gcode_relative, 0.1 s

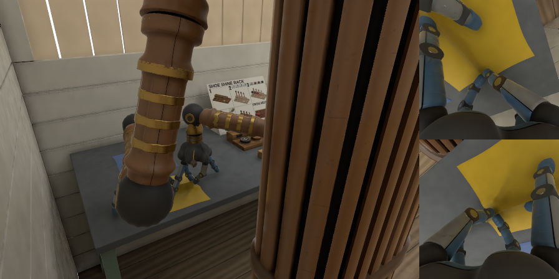R 439 68 26, 0 0 -100, 96 27 0, 0, tips 0 3 175, 123 0 175, 1 23 175, -123 0 175. L 443 276 26, 0 0 -100, -99 -16 0, 0, tips 0 -5 177, 128 0 172, 0 -25 176, -116 0 177. Base. Camera -389 477 640, 79 -45 -42, -50 -86 -1

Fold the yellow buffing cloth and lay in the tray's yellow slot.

T1 G91 G1 X1.2 Y-0.5 Z5.1
T2 G91 G1 X0.2 Y-0.7 Z4.5 A0.0 B0.0 C0.0 S0.5
